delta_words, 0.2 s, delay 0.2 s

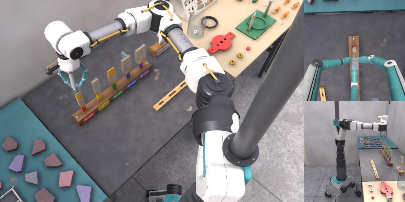R -309 952 670, -3 100 -1, -23 0 97, 14, tips 0 -13 199, 12 8 200, -12 7 199. Base. Camera 1188, 0 84 54, 100 0 0

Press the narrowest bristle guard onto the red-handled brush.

R right 1 down 29 away 1 tipaway 0 close 14t500506499i492494497m504497499 B500500500
